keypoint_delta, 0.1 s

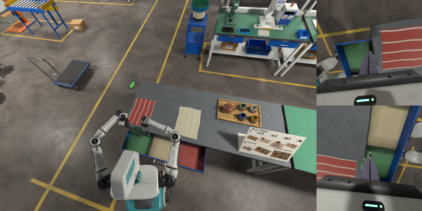R -219 1359 526, -5 100 2, -27 0 -96, 3. L -432 1367 590, 5 100 -2, 27 0 96, 3. Base. Camera 2284, -7 85 52, 100 8 0

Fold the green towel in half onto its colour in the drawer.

R503519506498500497501500505 L503516504497500498500500507 B500500500
